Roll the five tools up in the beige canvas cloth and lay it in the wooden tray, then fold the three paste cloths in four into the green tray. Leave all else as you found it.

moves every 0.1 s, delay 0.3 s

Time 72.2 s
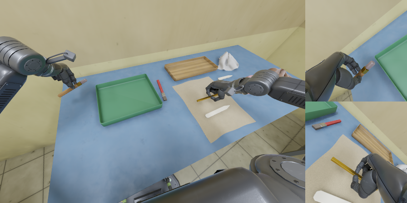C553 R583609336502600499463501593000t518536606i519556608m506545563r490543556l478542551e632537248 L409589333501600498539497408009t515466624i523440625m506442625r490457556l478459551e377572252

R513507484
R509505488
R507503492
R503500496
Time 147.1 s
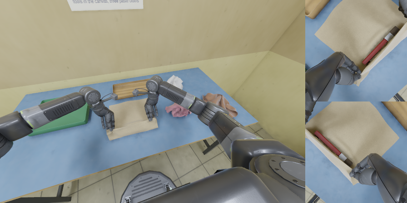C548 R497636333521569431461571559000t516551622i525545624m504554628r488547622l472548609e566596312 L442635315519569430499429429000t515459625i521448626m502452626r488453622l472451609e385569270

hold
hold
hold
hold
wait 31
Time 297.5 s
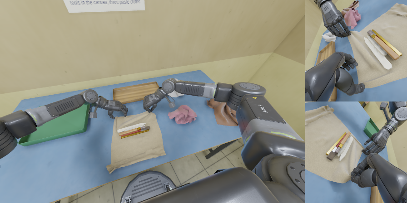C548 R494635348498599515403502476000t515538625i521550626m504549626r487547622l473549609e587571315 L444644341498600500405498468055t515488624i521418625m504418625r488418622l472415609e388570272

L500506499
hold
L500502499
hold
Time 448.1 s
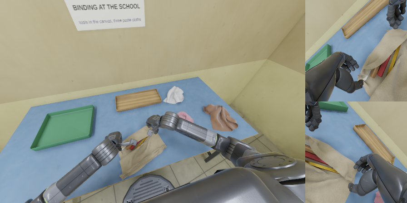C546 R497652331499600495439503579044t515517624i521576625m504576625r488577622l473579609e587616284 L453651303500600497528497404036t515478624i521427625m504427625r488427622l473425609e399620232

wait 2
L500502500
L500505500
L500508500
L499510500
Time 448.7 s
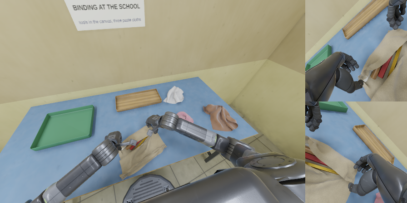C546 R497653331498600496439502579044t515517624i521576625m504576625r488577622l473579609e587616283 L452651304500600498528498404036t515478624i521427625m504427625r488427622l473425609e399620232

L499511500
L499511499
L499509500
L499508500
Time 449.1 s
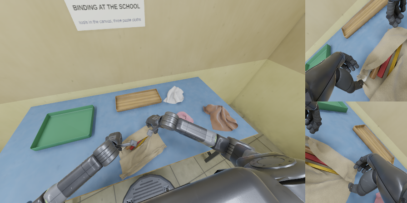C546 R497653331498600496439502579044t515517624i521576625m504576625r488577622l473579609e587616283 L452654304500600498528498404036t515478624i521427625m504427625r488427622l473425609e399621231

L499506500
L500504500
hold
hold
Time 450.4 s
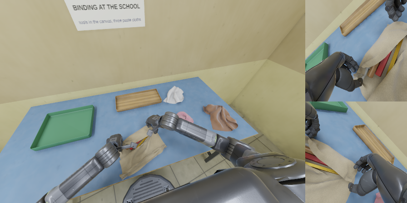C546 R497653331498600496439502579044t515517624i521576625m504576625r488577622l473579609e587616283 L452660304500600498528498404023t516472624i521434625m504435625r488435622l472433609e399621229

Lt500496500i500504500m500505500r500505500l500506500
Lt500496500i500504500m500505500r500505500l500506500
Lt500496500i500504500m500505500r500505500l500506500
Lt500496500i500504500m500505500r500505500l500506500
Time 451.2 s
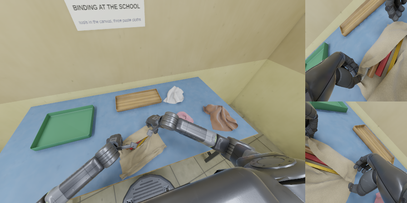C546 R497653331498600496439502579044t515517624i521576625m504576625r488577622l473579609e587616283 L452660304500600498528498404003t515463624i521443625m504446625r487447622l472447610e399621229

Lt500495500i500505500
Lt500494500i500506499
Lt500492499i500506498
Lt500492497i499505498m501503498
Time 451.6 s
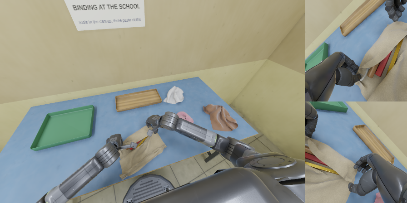C546 R497653331498600496439502579044t515517624i521576625m504576625r488577622l473579609e587616283 L452660304500600498528498404000t515461625i521447626m503451626r487453622l473451610e399621229

Lt501488496i499508498m501504498
Lt501485495i498509497
Lt501485495m500505498
hold
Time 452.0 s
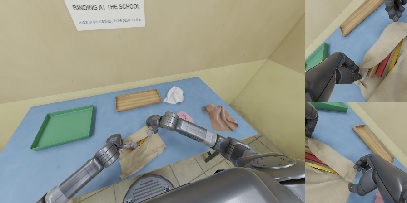C546 R497653331498600496439502579044t515517624i521576625m504576625r488577622l473579609e587616283 L452660304500600498528498404000t515461626i522448626m504452626r487453622l473451610e399621229

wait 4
L499497500
L499494500
L499491501
L499491501
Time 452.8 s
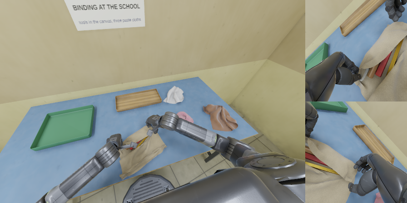C546 R497653331498600496439502579044t515517624i521576625m504576625r488577622l473579609e587616283 L452659304500600498528498404000t514461626i521448626m503453626r487453622l473451610e399621229

L498490502
L497490502
L497490504501500500500
L497491505
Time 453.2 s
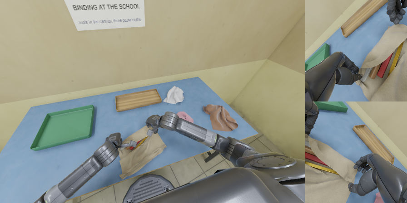C546 R497653331498600496439502579044t515517624i521576625m504576625r488577622l473579609e587616283 L451656305500600498528498404000t514461626i521448626m503453626r487453622l473451610e399621230

L496492506502500501500
L495492506
L494493506502500501500e495495505
L494492507
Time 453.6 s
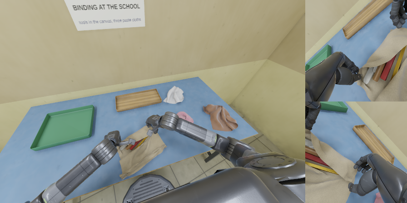C546 R497653331498600496439502579044t515517624i521576625m504576625r488577622l473579609e587616283 L450653306500600500528500404000t514461626i521448626m503453626r487453622l473451610e398620232

L495494506502500500500
L496495505
L497496503501500500500
hold
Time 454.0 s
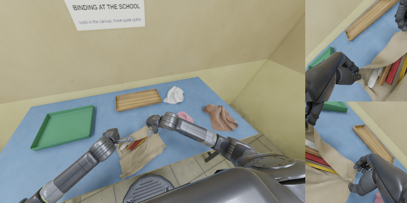C546 R497653331498600496439502579044t515517624i521576625m504576625r488577622l473579609e587616283 L448650309499600502528502404000t514461626i521448626m503453626r487453622l473451610e396618233

L499498501
hold
hold
hold
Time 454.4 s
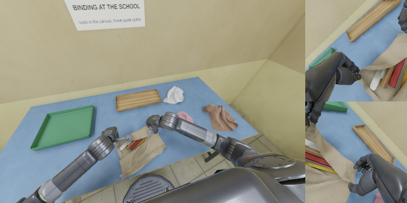C546 R497653331498600496439502579044t515517624i521576625m504576625r488577622l473579609e587616283 L447649310499600503528503404000t514461626i521448626m503453626r487453622l473451610e396618233

hold
hold
hold
hold
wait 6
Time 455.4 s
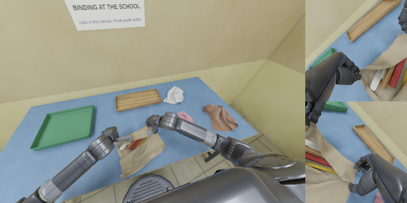C546 R497653331498600496439502579044t515517624i521576625m504576625r488577622l473579609e587616283 L447649310499600503528503404000t514461626i521448626m503453626r487453622l473451610e396618234

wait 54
R500500500501500500500t500497500i500503500m500503500r500503500l500503500
R500501500502500500500t500495500i500505500m500505500r500505500l500505500
R500502500503500501500
R500502500504500501500
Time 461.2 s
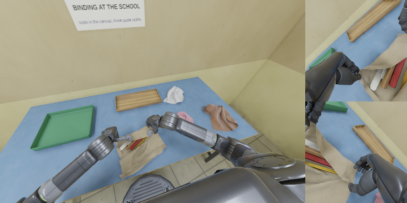C546 R497653331498600496439502579044t515517624i521577625m504576625r488577622l473579609e587616283 L447649310499600503528503404000t514461626i521448626m503453626r487453622l473451610e396618233

R500502501504500501500
R500502500504500501500
R500502501504500502500
R500503500505500502500
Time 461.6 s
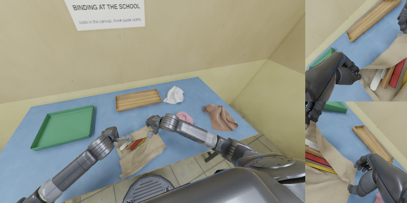C546 R497653331497600500439499579053t515513624i521581625m504581625r488582622l472584609e588617282 L447649310499600503528503404000t514461626i521448626m503453626r487453622l473451610e396618234

R500504501504500501500
R500506500503500500500
R500507501502500501500
R500508500
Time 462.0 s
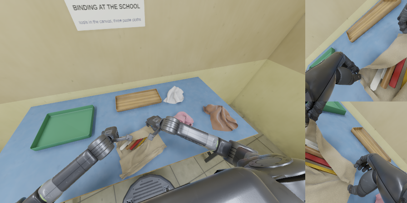C546 R497655332495600507439492579054t515512624i521581625m504581625r488582622l472584609e589618279 L447649310499600503528503404000t514461626i521448626m503453626r487453622l473451610e396618234

R500508500501500500500
R499507500
R499505500
R499503500
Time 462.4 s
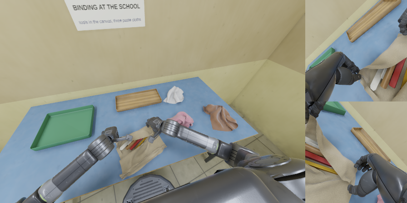C546 R497658332495599509439490578054t515512624i521581625m504581625r488582622l472584609e589618277 L447649310499600503528503404000t514461626i521448626m503453626r487453622l473451610e396618234

hold
hold
hold
hold
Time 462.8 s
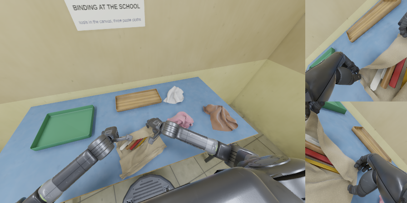C546 R497660332495599509439490578054t515512624i521581625m504581625r488582622l472584609e589619277 L447649310499600503528503404000t514461626i521448626m503453626r487453622l473451610e396618234

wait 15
R500500499t500503500i500498500m500499500r500498500
Rt500506500i500495500m500495500r500495500l500496500
R501499499
Rt500505500i500495500m500495500r500495500
Rt500504500i500495500m500495500r500495500l500496500
R500500500i500495500m500495500r500495500
Rt500503500i500495500m500495500r500495500l500496500
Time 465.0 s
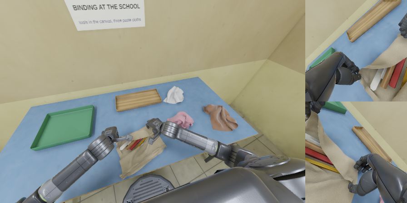C546 R497660332495599509439490578044t515517624i521577625m504577625r488578622l472580610e589619277 L447649310499600503528503404000t514461626i521448626m503453626r487453622l473451610e396618234

Rt500503500i500495500m500495500r500495500l500496500
Rt500503500i500495500m500495500r500495500l500496500
R501499499t500503500i500495500m500495500r500495500l500496500
Rt500504500i500495500m500495500r500495500l500496500
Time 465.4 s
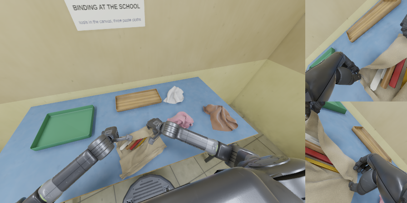C546 R497660332495599509439490578035t515521624i521571625m504571625r488572622l472576610e589619277 L447649310499600503528503404000t514461626i521448626m503453626r487453622l473451610e396618234

Rt500504500i500495500m500495500r500495500l500495500
R500500500t500504500i500495500m500495500r500495500l500495500
Rt500504500i500495500m500495500r500495500l500495500
Rt500504500i500494500m500495500r500495500l500494500
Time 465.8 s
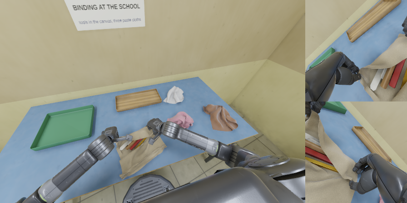C546 R497660332495599509439490578025t515525624i521565626m504565625r488566622l472571610e589619276 L447649310499600503528503404000t514461626i521448626m503453626r487453622l473451610e396618234

Rt500504500i500494500m500495500r500495500l500494500
Rt500504500i500494500m499495500r500495500l500494500
Rt500504500i500494500m499495500r500495500l501494500
Rt500504500i500494500m500495500r500495500l501494500
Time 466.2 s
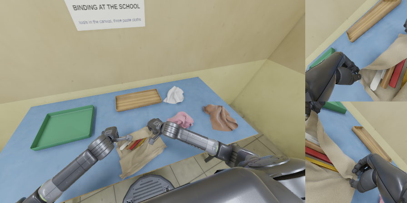C546 R497660332495599509439490578015t515529624i521559626m504560625r488560622l472566610e589619276 L447649310499600503528503404000t514461626i521448626m503453626r487453622l473451610e396618234

Rt499505500i500494499m500495500r500495500l500494500
Rt499505500i500494498m500495500r500495500l500494500
Rt500505500m500495500r500494500l500494500
Rt500506500m500496500l500495499
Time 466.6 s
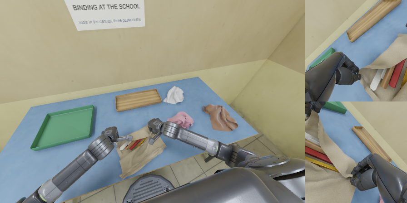C546 R497660332495599509439490578003t516534624i521552626m504553625r488553622l473557610e589619276 L447649310499600503528503404000t514461626i521448626m503453626r487453622l473451610e396618234

Rt501507500
Rt501508500
Rt501509499
Rt501507498i499499500
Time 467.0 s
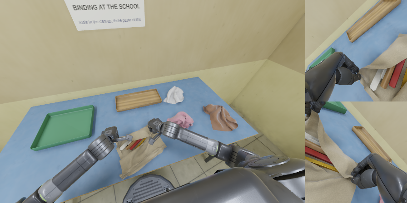C546 R497660332495599509439490578000t514537625i522549625m504547626r488547622l472550609e589619276 L447649310499600503528503404000t514461626i521448626m503453626r487453622l473451610e396618234

Rt501510497i499496499m501497499
Rt502514495i499492497m501496498
hold
hold
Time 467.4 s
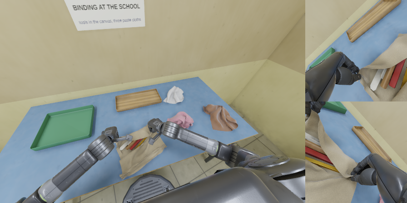C546 R497660332495599509439490578000t514540626i522551626m504548626r488547622l472549609e589619276 L447649310499600503528503404000t514461626i521448626m503453626r487453622l473451610e396618234

hold
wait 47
R499496501 L499499501
R498492503 L498500502
R497487505499500500500 L496500503
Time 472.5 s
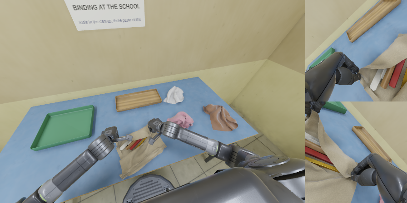C546 R497660332495599509439490578000t514542625i522551626m504547626r488547622l472549609e589619276 L447649310499600503528503404000t514461626i521448626m503453626r487453622l473451610e396618234

R497485507 L494501504
R496484508499500500500 L494501505
R495485509499500500500 L494501505
R494487511 L494501504
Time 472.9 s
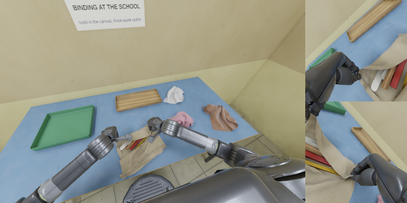C546 R496656333495600508439490578000t514542625i522551626m504547626r488547622l472549609e588618279 L446649311499600503528503404000t514461626i521448626m503453626r487453622l473451610e395618234

R493488512498500499500 L494501504501499500500
R493490513e491495516 L494502504
R493490514 L494503504500499500500
R494492514499500500500 L494504503
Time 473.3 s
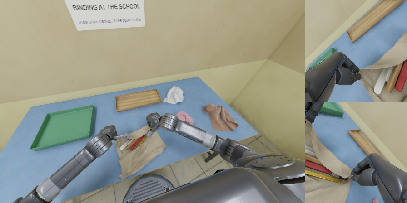C546 R494651337495600507439492579000t514542625i522551626m504547626r488547622l472549609e585617284 L444650313499600503529503404000t514461626i521448626m503453626r487453622l473451610e394617234

R493493514498500500500 L495503504500499500500
R493495515 L495503504
R493497515499500500500 L496503504500498500500
R493500515499500500500 L495503503
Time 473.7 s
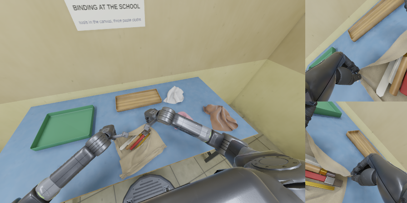C546 R491648343496600505439494579000t514542625i522551626m504547626r488547622l472549609e582616289 L441652315499600503530503405000t514461626i521448626m503453626r487453622l473451610e394617233

R492503515 L496503503500498500500
R492504515499500499500 L495503503
R492504515 L496503503501498500500
R493504515499500500500 L495503503
